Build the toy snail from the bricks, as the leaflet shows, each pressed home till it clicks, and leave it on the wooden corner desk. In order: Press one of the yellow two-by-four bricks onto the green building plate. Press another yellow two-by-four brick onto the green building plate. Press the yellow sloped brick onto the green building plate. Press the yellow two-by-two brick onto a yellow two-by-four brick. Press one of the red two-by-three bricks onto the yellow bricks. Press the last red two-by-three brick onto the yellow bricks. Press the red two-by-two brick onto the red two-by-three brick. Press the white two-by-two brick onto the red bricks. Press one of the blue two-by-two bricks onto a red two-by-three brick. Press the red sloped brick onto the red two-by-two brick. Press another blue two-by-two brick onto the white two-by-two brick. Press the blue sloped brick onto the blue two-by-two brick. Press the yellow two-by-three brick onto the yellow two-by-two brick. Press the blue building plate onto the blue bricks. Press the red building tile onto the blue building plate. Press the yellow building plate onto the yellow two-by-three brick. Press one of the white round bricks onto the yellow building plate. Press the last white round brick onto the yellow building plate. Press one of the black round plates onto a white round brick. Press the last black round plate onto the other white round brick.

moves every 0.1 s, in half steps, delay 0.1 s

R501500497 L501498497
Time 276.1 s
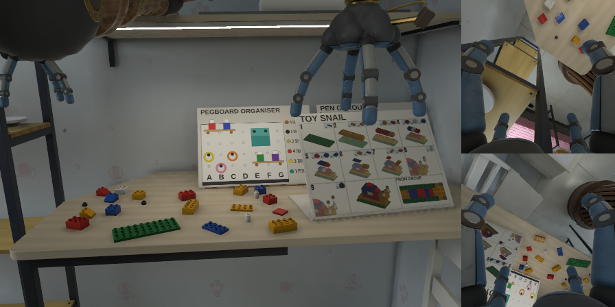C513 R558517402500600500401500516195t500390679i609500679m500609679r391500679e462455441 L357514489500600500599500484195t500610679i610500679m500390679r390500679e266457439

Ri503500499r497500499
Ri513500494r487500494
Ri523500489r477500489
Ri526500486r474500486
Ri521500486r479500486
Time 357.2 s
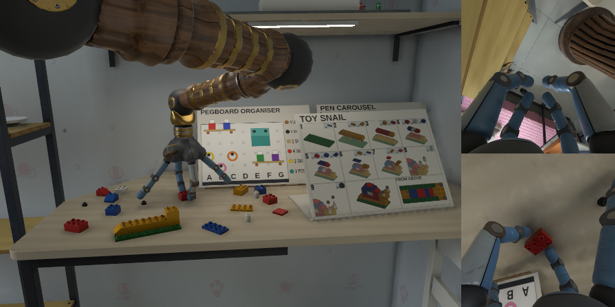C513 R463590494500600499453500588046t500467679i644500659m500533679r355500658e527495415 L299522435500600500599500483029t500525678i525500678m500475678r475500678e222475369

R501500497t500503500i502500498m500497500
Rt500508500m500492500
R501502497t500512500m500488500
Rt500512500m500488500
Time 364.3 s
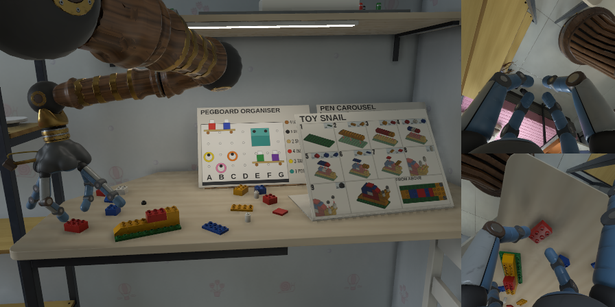C513 R399582442512599496532500595046t500467678i645500659m500533678r354500658e493496436 L300522435500600500599500483029t500525678i525500678m500475678r475500678e222474369

R500518500
R499536498
R501532497
R501520497
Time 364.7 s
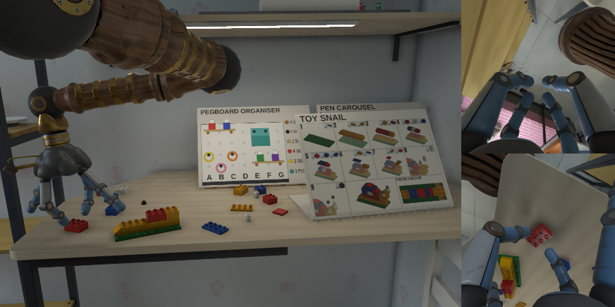C513 R398585443512599496532500595046t500467678i645500659m500533678r354500658e492499435 L299522435500600500599500483029t500525678i525500678m500475678r475500678e222474369

R501510497
hold
hold
R501500497t500502500m500498500
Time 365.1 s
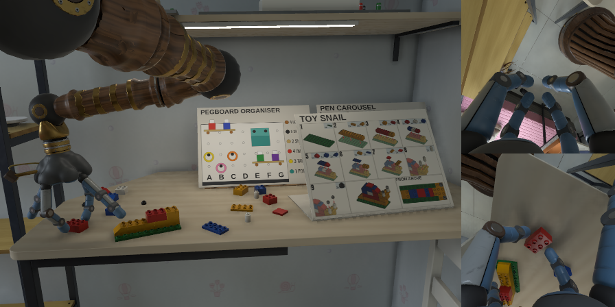C513 R398589442512599496532500595046t500467678i645500659m500533678r354500658e492500435 L299522435500600500599500483029t500525678i525500678m500475678r475500678e222474369

R503502496t500508500m500493500
R504502498t500511500m500489500
Rt500511500m500489500
Rt500503500m500498500
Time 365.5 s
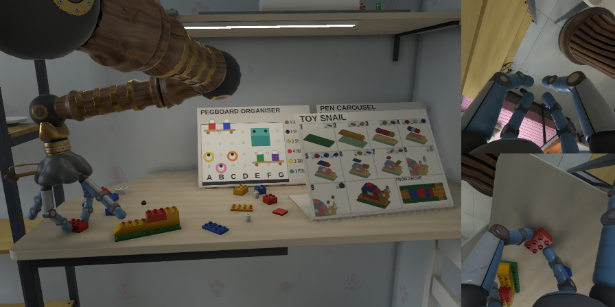C513 R398590443512599496532500595030t500476679i645500659m500525679r354500658e492501435 L299522435500600500599500483029t500525678i525500678m500475678r475500678e222474369

R501498497t500506497i499500500m500491495r502500501
R501492497t500514491i496500503m500479487r505500504e497490504
R501484497t500521486i493500506m500469479r508500506
R504470498t500520487i493500505m500470481r508500506
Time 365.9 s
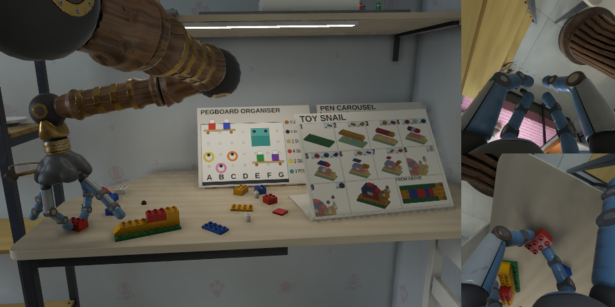C513 R398589442512599496532500595026t500478678i640500662m500524678r357500660e492500435 L299522435500600500599500483029t500525678i525500678m500475678r475500678e222475369

R510460497500496500500t500520488i495500504m500470481r508500506
R528454493500486500500i495500503r508500505
R548454489501474502500i493500504r508500505e548462484
R566464484501466502500r508500505e561462475
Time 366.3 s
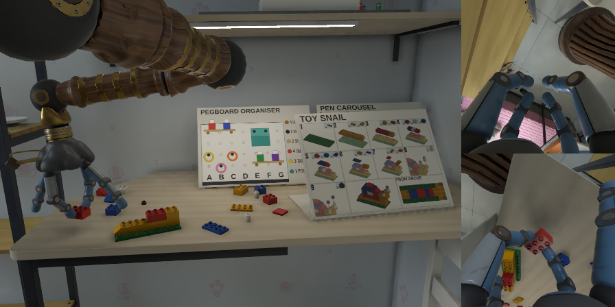C513 R402580442512599497524500597025t500478677i631500669m500523677r368500668e495495435 L299522435500600500599500483029t500525678i525500678m500475678r475500678e222475369

R579478482498460501500i493500504r508500505e570472466
R579488484497458499500i492500504r508500505e567478464
R578494485499458498500i493500504r508500504e568476461
R579500484501458497500i494500503r508500504e566474457
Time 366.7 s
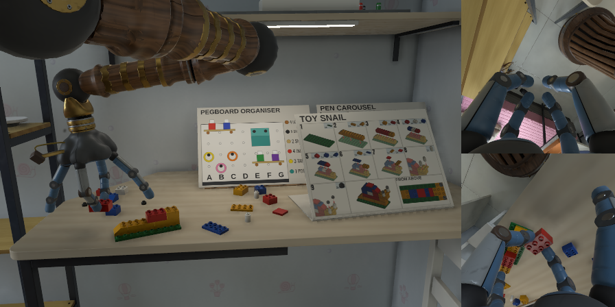C513 R419575439511599501493500600025t500478677i622500674m500523677r378500674e511488427 L300522435500600500599500483029t500525678i525500678m500475678r475500678e222474369

R581504483499460498500e565482451
R570508487499466498500e554484456
R551514490500476500500i497500501
R526516493500488500500
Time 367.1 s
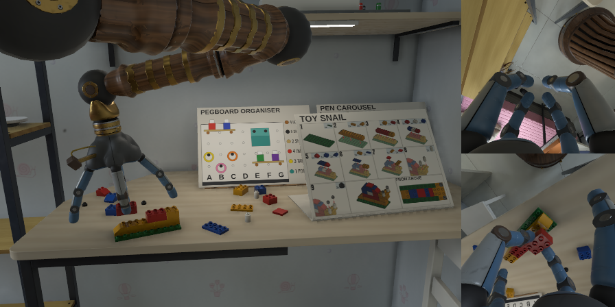C513 R435577436511599504464500593025t500478677i618500676m500523677r384500677e526483416 L299522435500600500599500483029t500525678i525500678m500475678r475500678e222475369

R508518498
R502512499
hold
hold
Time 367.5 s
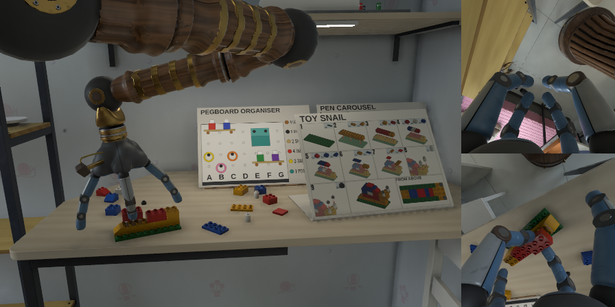C513 R437580436511599504462500592025t500478677i615500677m500523677r384500677e529484414 L299522435500600500599500483029t500525678i525500678m500475678r475500678e222475369

hold
R509504500
R514508502500498500500
R512508501
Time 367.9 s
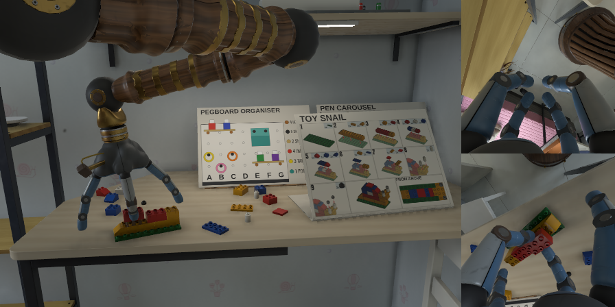C513 R438581436511599504462500592025t500478677i615500677m500523677r384500677e529485414 L299522435500600500599500483029t500525678i525500678m500475678r475500678e222475369

hold
R501502497
hold
hold
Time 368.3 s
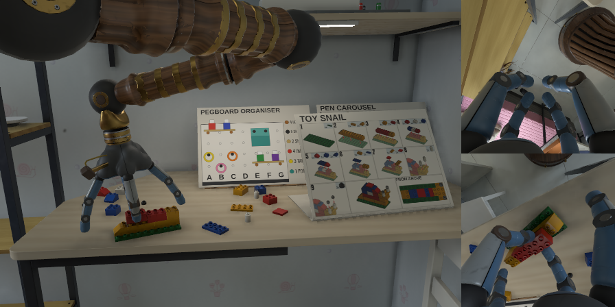C513 R439582436511599504461500592025t500478677i615500677m500523677r384500677e530485413 L299522435500600500599500483029t500525678i525500678m500475678r475500678e222475369

hold
R504500500
R504502500
R504504500
R504506498
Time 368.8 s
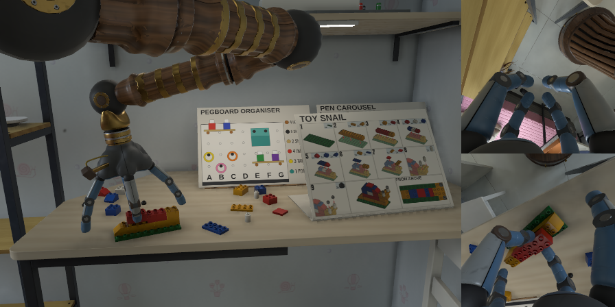C513 R439582437511599504461500592025t500478677i615500677m500523677r384500677e530485413 L299522435500600500599500483029t500525678i525500678m500475678r475500678e222475369

R502510499
R501514497
R501516497
R502518499
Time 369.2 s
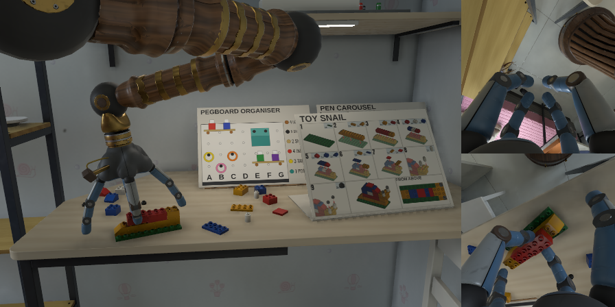C513 R439584437511599504461500592024t500478677i615500677m499523677r384500677e530486413 L299522435500600500599500483029t500525678i525500678m500475678r475500678e222475369

hold
hold
R503506496t500515492m501477487
R503500496t500505497m500492496e496496502
R503498496t500499500m500499500e498494501
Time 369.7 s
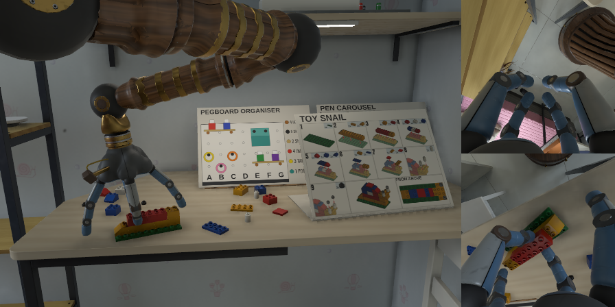C513 R439584437511599504461500592025t500479677i615500677m499523677r384500677e530487413 L299522435500600500599500483029t500525678i525500678m500475678r475500678e222475369

Rt500499500m500501500
R503498496t500499500m500501500
R501494497t500498499m500502499
R501480497t500494500i506500497m500505500r495500497
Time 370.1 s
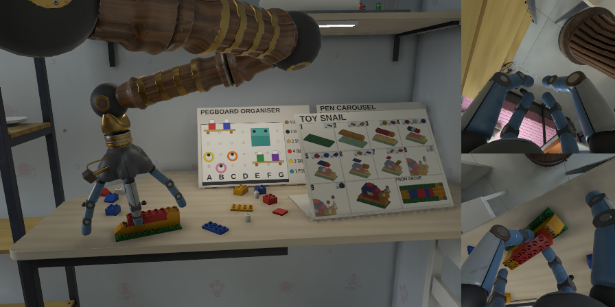C513 R440584437511599504461500592029t500476678i615500677m499525678r384500677e530486413 L299522435500600500599500483029t500525678i525500678m500475678r475500678e222474369

R506464499502502499500t500492501i516500491m500507501r484500491
R527460509503512501500i520500488r480500488
R549464520502522504500i520500487r481500488
R571472533502532504500i515500489r485500490e548480449 Le501502506
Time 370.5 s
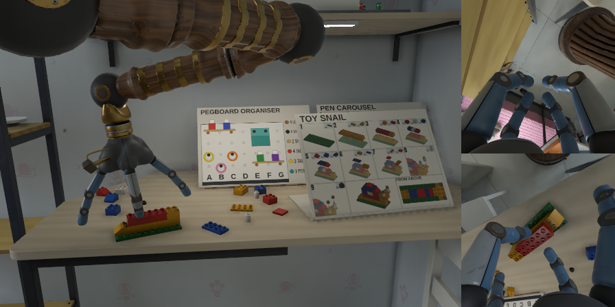C513 R442577438511599505465499594043t500468678i629500670m499531678r371500669e532482410 L299522435500600500599500483029t500525678i525500678m500475678r475500678e222474369

R584484540503538505500t500499500e545486443
R586492546503540505500i505500496r495500495e543496444
R586496546502540504500i503500498r498500498e537504450 Le500500504
R583496547502540504500e529504456
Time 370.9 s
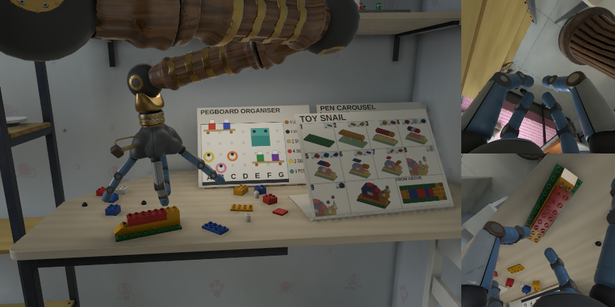C513 R459573446509600504492497600045t500467678i644500659m499532678r356500659e543479398 L300522435500600500599500483029t500525678i525500678m500475678r475500678e222475369

R580498547503540505500r498500499e525510460
R584496545504540503500e522506464
R589500542502540504500e519506468
R589502542502540504500e515512472
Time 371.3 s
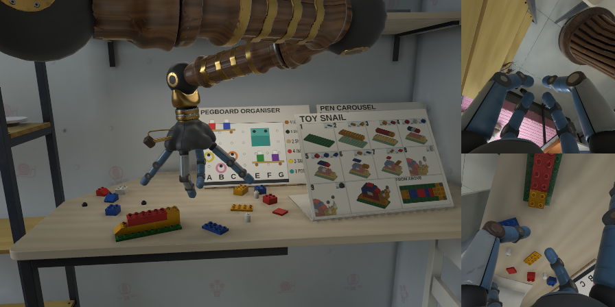C513 R477573457506600502523496597046t500467678i646500658m499532679r354500657e549480388 L299522435500600500599500483029t500525678i525500678m500475678r475500678e222475369

R589502542502540504500i500500499e511508478
R585500544502540504500
R584500545503540501500i501500499
R585502542501540502500
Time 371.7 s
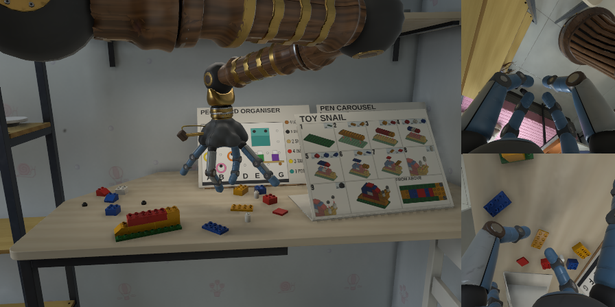C513 R497573467503600501553498585046t500467678i645500658m499532679r354500657e552482382 L300522435500600500599500483029t500525678i525500678m500475678r475500678e222475369

R586506541501540502500e501512497
R585512544501540502500e496510506
R578516543501538502500
R563524535500532500500
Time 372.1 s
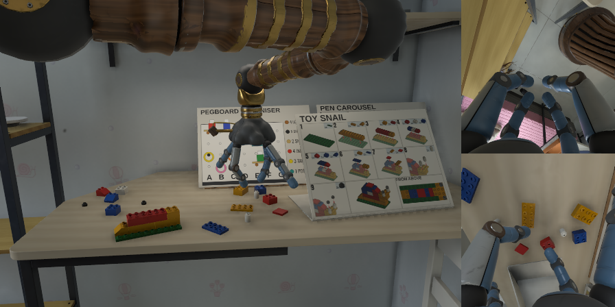C513 R516575477501600500577500564046t500467678i646500657m499532679r354500657e553485382 L300522435500600500599500483029t500525678i525500678m500475678r475500678e222475369

R547530525502522499500
R526528511502512499500
R510520502
hold
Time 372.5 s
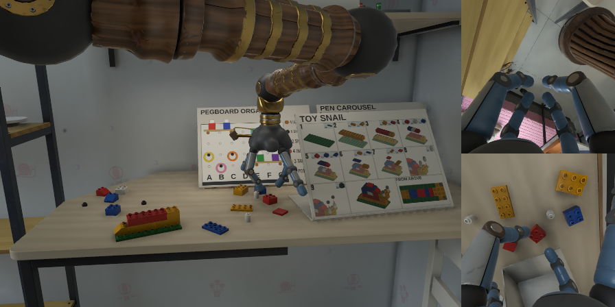C513 R527581484499600499587501549046t500467678i646500657m499532679r354500657e551490384 L300522435500600500599500483029t500525678i525500678m500475678r475500678e222475369

R499502498502500499500
hold
hold
hold
hold
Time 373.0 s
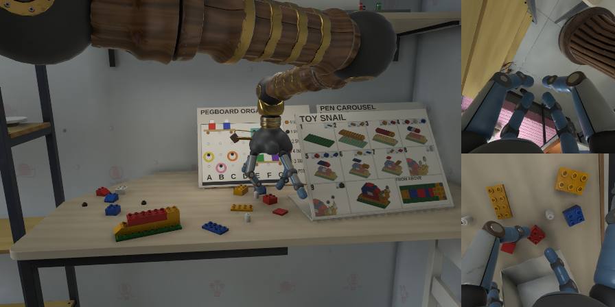C513 R527583484500600500587500549046t500467678i646500657m499532679r354500657e551491384 L300522435500600500599500483029t500525678i525500678m500475678r475500678e222475369

R498498496
hold
R499498498
hold
R499498498
hold
R500508496
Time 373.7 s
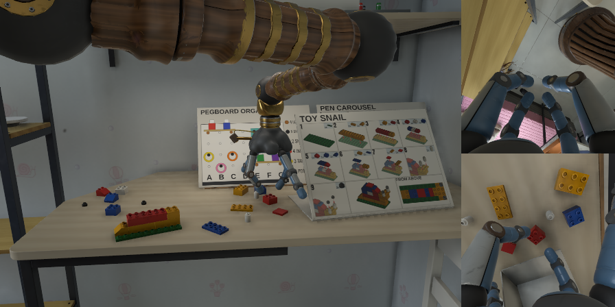C513 R527583484500600500587500549046t500467678i646500657m499532679r354500657e551491384 L300522435500600500599500483029t500525678i525500678m500475678r475500678e222475369

R499528489500498500500e496512502
R499536489e496514502
R501526493
R501514497
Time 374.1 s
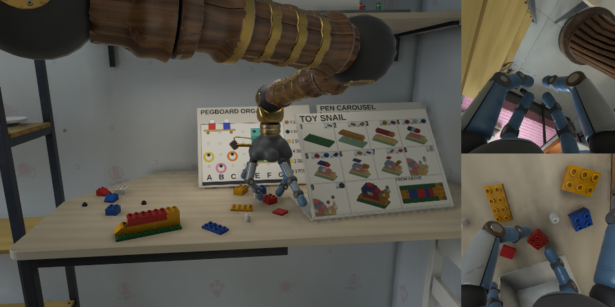C513 R527588482500600500587500550046t500467678i646500657m499532679r354500657e551493384 L300522435500600500599500483029t500525678i525500678m500475678r475500678e222475369

hold
R499500498
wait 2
R501500497t500505500m501495500
R500500496t500510500m501490500
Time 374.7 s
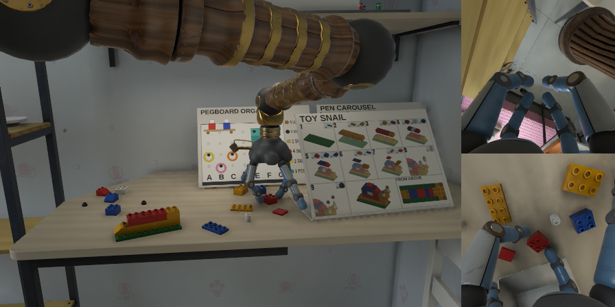C513 R527590482500600500587500550046t500467678i646500657m499532679r354500657e551494384 L300522435500600500599500483029t500525678i525500678m500475678r475500678e222475369

R500500496t500511500m500488500
R501500497t500511500m500489500
Rt500505497i498500502m500491495r501500501
R501498497500498500500t500513491i493500506m500480487r505500504
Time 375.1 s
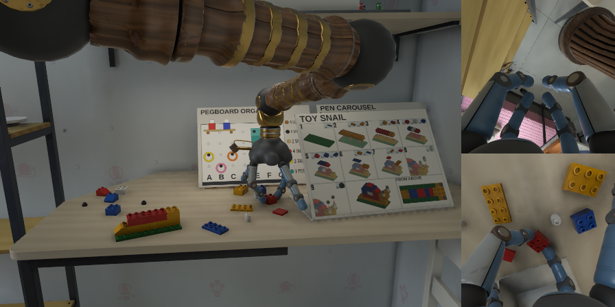C513 R527590482500600500587500550027t500477680i646500657m500524680r354500657e551495383 L300522435500600500599500483029t500525678i525500678m500475678r475500678e222475369

R502492499t500519487i493500506m500471480r508500507
R499482498t500520488i492500506r508500506
R496468497t500520488i492500506m500472482r508500506
R491452496500496500500i492500506r508500506
